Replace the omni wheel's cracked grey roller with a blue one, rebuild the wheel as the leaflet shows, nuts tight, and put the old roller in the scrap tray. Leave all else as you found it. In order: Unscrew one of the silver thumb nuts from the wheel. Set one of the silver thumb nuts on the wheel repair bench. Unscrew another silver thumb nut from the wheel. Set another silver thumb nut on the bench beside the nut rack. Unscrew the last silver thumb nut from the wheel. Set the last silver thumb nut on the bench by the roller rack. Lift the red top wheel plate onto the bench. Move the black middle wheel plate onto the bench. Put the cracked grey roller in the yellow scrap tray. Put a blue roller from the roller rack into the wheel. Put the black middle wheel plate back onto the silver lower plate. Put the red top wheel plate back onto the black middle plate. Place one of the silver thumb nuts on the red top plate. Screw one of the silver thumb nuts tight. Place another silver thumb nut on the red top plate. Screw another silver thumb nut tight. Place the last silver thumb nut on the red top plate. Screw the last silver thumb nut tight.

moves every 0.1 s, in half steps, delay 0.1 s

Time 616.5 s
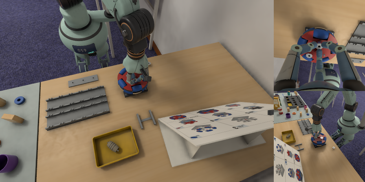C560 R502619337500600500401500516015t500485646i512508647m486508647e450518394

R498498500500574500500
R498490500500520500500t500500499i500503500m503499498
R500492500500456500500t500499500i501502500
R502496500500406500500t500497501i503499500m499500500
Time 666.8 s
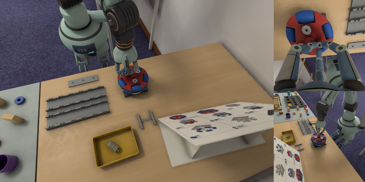C560 R492618347500600500403500524015t500485646i514508646m486506647e442510401

R500500500500380498500
R500500500501378498500i499500500m501500500
R500500500502378500500t500504498i494496497m506497497
R500500500500378500500t500501500i500499500m501500500
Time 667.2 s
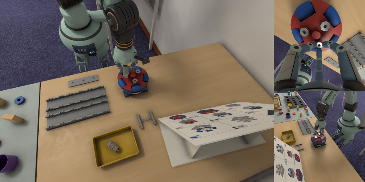C560 R492618347500600500421500439017t500483647i514509646m485508647e442510401

R500500500500380498500t500506498i493496497m507496497
R500500500500380498500t500510495i488493493m512493493
R500500500500378500500t500499501i502501501m498501501
R500500500500378500500
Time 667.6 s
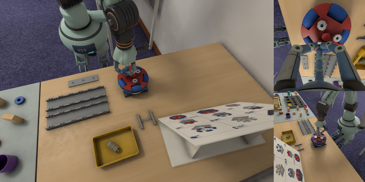C560 R492618347500600500499500400002t500490644i507504643m493504643e442509401

R500500500502380500500
R500500500502382500500i503502502
R500500500500382500500
R500500500500378500500
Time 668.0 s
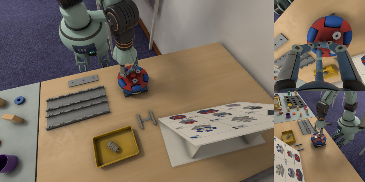C560 R492618347500600500577500437013t500485647i513507646m487507646e442510401

R500500500500378500500
R500500500500378498500
R500500500501380498500
R500500500500382500500
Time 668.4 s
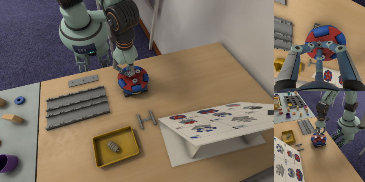C560 R492618347500600500595500533014t500485647i513507647m487507646e442510401

R500500500500378500500
R500500500500380500500
R500500500500382500500
R500500500500380500500
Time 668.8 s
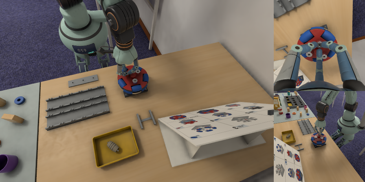C560 R492618347500600500544500590014t500485647i513507647m487507646e442510401

R500500500500380498500
R500500500501388498500
R500500500500430500500
R500500500500476500500
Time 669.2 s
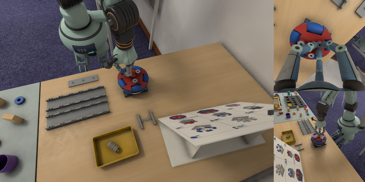C560 R492618347500600500458500591014t500485647i513507647m487507646e442510401

hold
R500500500500500500500
R500502500
R500508500
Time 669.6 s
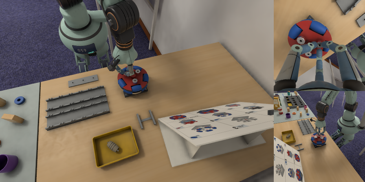C560 R492618347500600500448500586014t500485647i513507647m487507646e442510401

R498514500500508500500
R498512500500550500500
R500506500500596500500
R500506500500618502500m500500501
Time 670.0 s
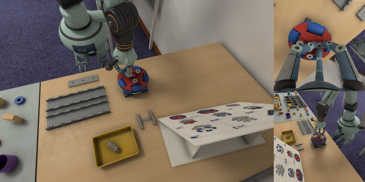C560 R492619347500600500471500596015t500485647i514507647m487508646e443510400

R500506500500622502500i499501500
R500506500500622502500
R500506500500622502500i499502500m499499501
R500506500500622502500t500501500m499498501
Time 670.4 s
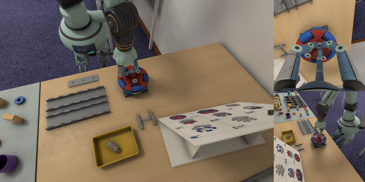C560 R492619347500600500556500583015t500485647i514507647m487509647e443510400

R500506500498622500500
R500506500498620500500i498502500m499498500
R500506500500622502500
R500506500500622502500
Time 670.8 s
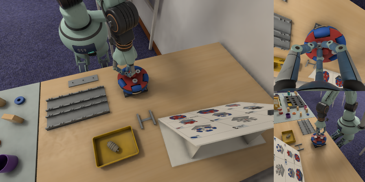C560 R492619347500600499600500507015t500485647i514507647m487508647e443510401

R500506498500622500500m500498500
R500506498500620500500
R500506498500620502500i497502500m500497500
R500506498500622502500
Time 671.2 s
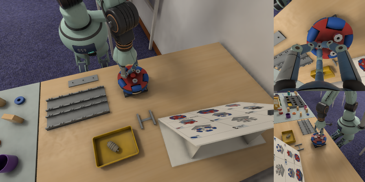C560 R492619347500600500568500426015t500485647i514507647m487508647e443510400

R500506498500622500500t500501499
R498506499500624500500
R498506500500624502500m500498500
R498506500500622502500
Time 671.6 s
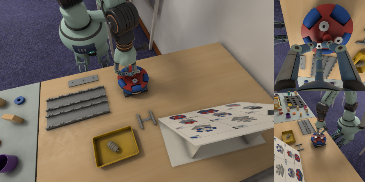C560 R492619347500600500484500401015t500484647i513507647m487507647e443510400

R498506500499622502500
R498506500499622502500
R498506500500622500500m500499500
R498506500500622500500
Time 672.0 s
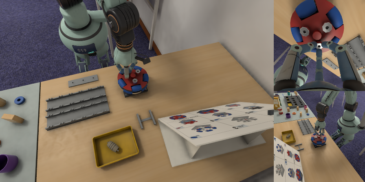C560 R492620347500600500413500451015t500484647i513507647m486507647e443510400

R498506500500624502500t500502500
R500506500500622502500i497502500m501499500
R500504500500614500500
R500498500500574500500t500503499
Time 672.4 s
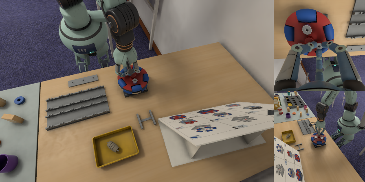C560 R492619347500600500411500546015t500485647i513509647m486507647e443510400

R500492502500518502500t500500499i500502499m499500499
R500492500500454500500i501501499
R500496500500406500500t500498500i503500500
R500500500500386500500t500498500i503499500m499501500
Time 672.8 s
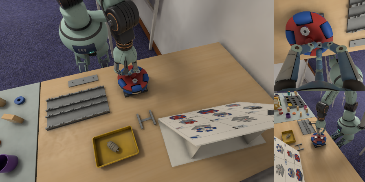C560 R492618347500600500406500534015t500485646i512510646m486507646e442510401

R500500500500380498500
R500500500501378498500i501499500
R500500500500380500500m500501500
R500500500500378500500t500504499i495496498m506497498
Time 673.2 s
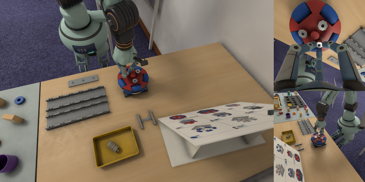C560 R492618347500600500415500448018t500483646i514509646m485508646e442510401

R500500500502380500500t500502500i499499500m502499500
R500500500502380500500t500504498i494496497m507496497
R500500500500380498500t500498501i501501501m499501501
R500500500500378498500t500504498i494497497m506497497
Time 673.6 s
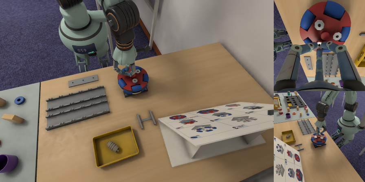C560 R492618347500600500488500401009t500487645i511506645m490506645e443510401

R500500500502380500500t500509496i489494494m511494494
R500500500502380500500t500498501i502501501m498501501
R500500500500380500500t500495503i506503504m494504504
R500500500500380498500
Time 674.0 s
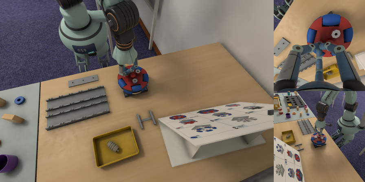C560 R492618347500600500578500437008t500487645i510506645m491505645e442510401

R500500500500380500500
R500500500500378500500i501501500
R500500500502380500500m499500500
R500500500502380500500
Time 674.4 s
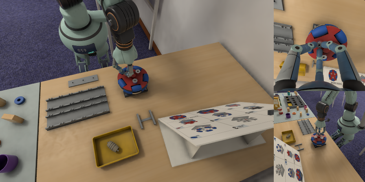C560 R492618347500600500599500511014t500485647i513507647m488508647e442510401

R500500500500380498500
R500500500500380498500
R500500500500380500500
R500500500500378500500
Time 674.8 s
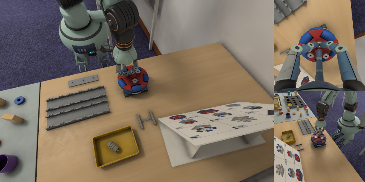C560 R492618347500600500554500584014t500485647i513508646m487507647e442510401

R500500500500378500500
R500500500500378498500
R500500500500388498500
R500500500500432500500
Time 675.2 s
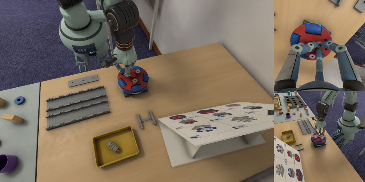C560 R492618347500600500467500595014t500485647i513508646m487507647e442510401

R500500500500474500500
hold
hold
R500508500
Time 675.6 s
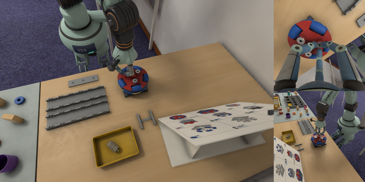C560 R492618347500600500448500586014t500485647i513508646m487507647e442510401

R500516500500508500500
R500512500500548500500
R498506500500592502500
R498506500500614502500
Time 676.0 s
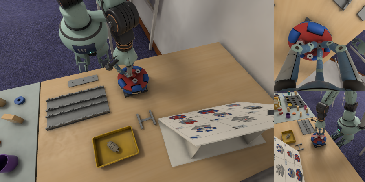C560 R492619347500600500480500598014t500485647i513507646m488508646e443510400

R500506500500620502500
R500506500500620500500
R500506500500618500500t500501500
R500506500500618502500
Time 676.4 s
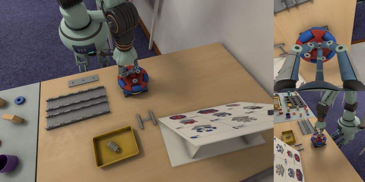C560 R492620347501600500554500584015t500484647i514507646m488509646e443510400

R500506500500620502500m499498501
R500506500500620502500
R500506500500618502500m498497500
R500506500500618502500i498501501
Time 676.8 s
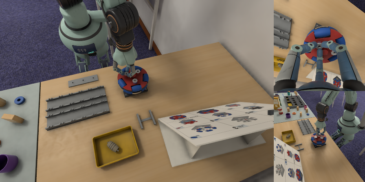C560 R492620347500600500599500513015t500485647i514507646m487509647e443510400

R500506500500620500500m499497500
R500506500500620500500
R498506499500620502500i498501500m500497500
R498506499500618502500
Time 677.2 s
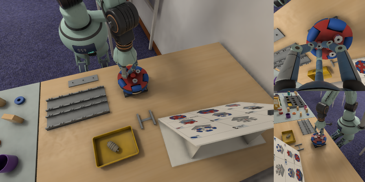C560 R492620347500600500573500432016t500485647i514508647m486508647e443510400

R500506500500620502500t500501499i498501499m501497499
R500506500500618502500i497502499
R498506499499620502500
R498506500498618500500m502498499
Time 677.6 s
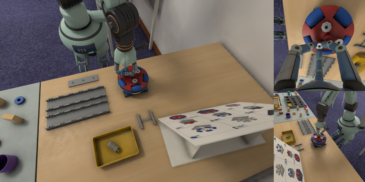C560 R492620347500600500494500400015t500485646i514507647m485507647e443510400

R500504500500618500500i496502500m503499499
R500504498500618502500
R500506498500620502500m503500499
R498506500500618500500t500502500i496502499m503500499
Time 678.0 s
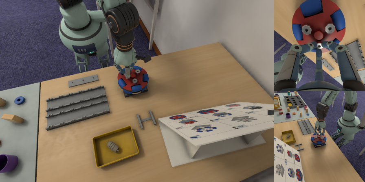C560 R492620347500600500420500440015t500485646i514507647m486507647e443510400

R499504502500610500500
R500504500500572502500t500502500m502497499
R500506500500528502500i497499498
hold
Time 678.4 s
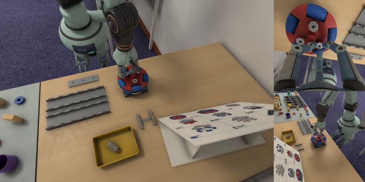C560 R492620347500600500400500499014t500485647i512510647m488507646e443510400

Ri499498499m500499500
R500502500500508500500i500498500m499501501
R500504500500544500500i500498500
R500504500500576500500
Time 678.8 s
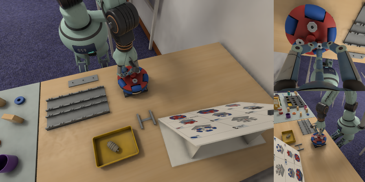C560 R492620347500600500401500514014t500485647i513509646m488508647e443510400

R500504500500558502500t500501500i499498500
R500506500500524502500t500501500m499499500
R500506500m499498500
hold
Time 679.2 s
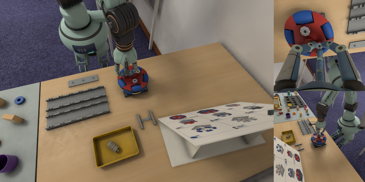C560 R492620347500600500408500539015t500485647i514507647m487509647e443510400

R500504500t500495499i503502499m494500499
R500492500t500491499i507504499m491502499
R500476502500498500500t500493500i505504500m493501500
R500448508500488500500t500482499i513508500m487507500
R500426516500474500500t500483500i515509501m486509501
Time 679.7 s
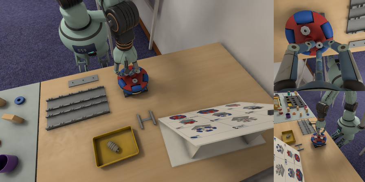C560 R492618347500600500408500538027t500478646i518510646m480510646e442509401

R501422537500444500500t500487500m489508500
R502430557500412500500t500495501
R502446567502396500500
R501464572502392500500
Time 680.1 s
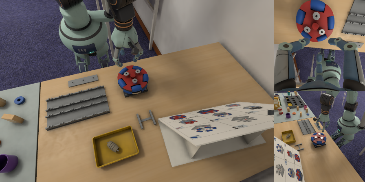C560 R492602355500600499400500498059t500462646i532518647m468518647e436503410

R501480572502392500500
R502488565502398500500
R502494541502436500500
hold
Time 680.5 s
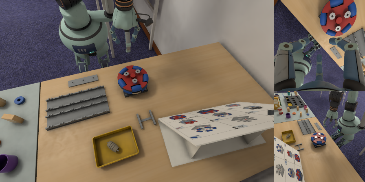C560 R492596370500600499431500428060t500461647i533519647m467519646e431498419

hold
hold
hold
hold
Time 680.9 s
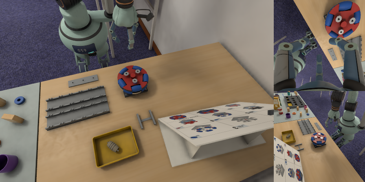C560 R493596371500600500439500421060t500461647i533519647m467519646e430498420

hold
hold
hold
hold
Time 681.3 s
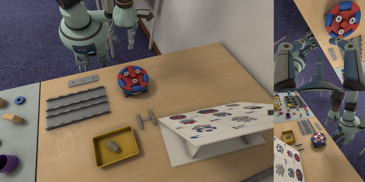C560 R493596371500600500438500421060t500461647i533519647m467519646e430498420

hold
hold
hold
hold
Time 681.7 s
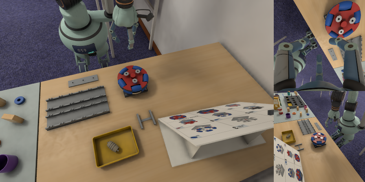C560 R493596371500600500438500421060t500461647i533519647m467519646e430498420

done
